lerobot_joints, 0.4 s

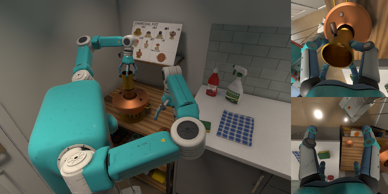R joints 98 31 -65 91 101 -99 -8, 418 -32 343, 0 0 -100, 0 100 0, 126, tips 0 -73 123, 72 0 123, 0 72 123, -72 0 123. L joints 106 105 -92 116 -58 98 105, 306 424 361, -17 -11 -98, 27 95 -15, 68, tips 0 38 122, 43 0 123, 0 -44 123, -38 0 122. Torso joints 503. Base. Camera 162 -586 882, 20 79 -58, 96 -29 -6
{"right_j1.pos": 97.6, "right_j2.pos": 31.3, "right_j3.pos": -64.9, "right_j4.pos": 91.3, "right_j5.pos": 101.1, "right_j6.pos": -99.4, "right_j7.pos": -8.3, "right_grip.pos": 100, "right_thumb_x.pos": 0.0, "right_thumb_y.pos": -72.6, "right_thumb_z.pos": 123.2, "right_index_x.pos": 72.4, "right_index_y.pos": 0.0, "right_index_z.pos": 123.3, "right_middle_x.pos": 0.0, "right_middle_y.pos": 72.4, "right_middle_z.pos": 123.3, "right_ring_x.pos": -72.4, "right_ring_y.pos": 0.0, "right_ring_z.pos": 123.3, "left_j1.pos": 106.0, "left_j2.pos": 105.3, "left_j3.pos": -92.4, "left_j4.pos": 116.1, "left_j5.pos": -58.3, "left_j6.pos": 98.1, "left_j7.pos": 105.1, "left_grip.pos": 54, "left_thumb_x.pos": 0.0, "left_thumb_y.pos": 37.9, "left_thumb_z.pos": 122.1, "left_index_x.pos": 42.9, "left_index_y.pos": 0.0, "left_index_z.pos": 122.7, "left_middle_x.pos": 0.0, "left_middle_y.pos": -43.9, "left_middle_z.pos": 122.7, "left_ring_x.pos": -38.5, "left_ring_y.pos": 0.0, "left_ring_z.pos": 122.4, "t1.pos": 502.9, "forward.pos": 0.0, "left.pos": 0.0, "turn_left.pos": 0.0}

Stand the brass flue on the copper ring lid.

{"right_j1.pos": 97.6, "right_j2.pos": 31.3, "right_j3.pos": -64.9, "right_j4.pos": 91.3, "right_j5.pos": 101.1, "right_j6.pos": -99.4, "right_j7.pos": -8.3, "right_grip.pos": 100, "right_thumb_x.pos": 0.0, "right_thumb_y.pos": -72.5, "right_thumb_z.pos": 123.2, "right_index_x.pos": 72.3, "right_index_y.pos": 0.0, "right_index_z.pos": 123.3, "right_middle_x.pos": 0.0, "right_middle_y.pos": 72.3, "right_middle_z.pos": 123.3, "right_ring_x.pos": -72.3, "right_ring_y.pos": 0.0, "right_ring_z.pos": 123.3, "left_j1.pos": 105.3, "left_j2.pos": 105.2, "left_j3.pos": -92.6, "left_j4.pos": 116.6, "left_j5.pos": -58.9, "left_j6.pos": 97.0, "left_j7.pos": 104.8, "left_grip.pos": 42, "left_thumb_x.pos": 0.0, "left_thumb_y.pos": 4.9, "left_thumb_z.pos": 108.1, "left_index_x.pos": -10.0, "left_index_y.pos": -3.0, "left_index_z.pos": 92.7, "left_middle_x.pos": 3.0, "left_middle_y.pos": 9.0, "left_middle_z.pos": 92.8, "left_ring_x.pos": 8.5, "left_ring_y.pos": -3.0, "left_ring_z.pos": 96.4, "t1.pos": 502.9, "forward.pos": 0.0, "left.pos": 0.0, "turn_left.pos": 0.0}
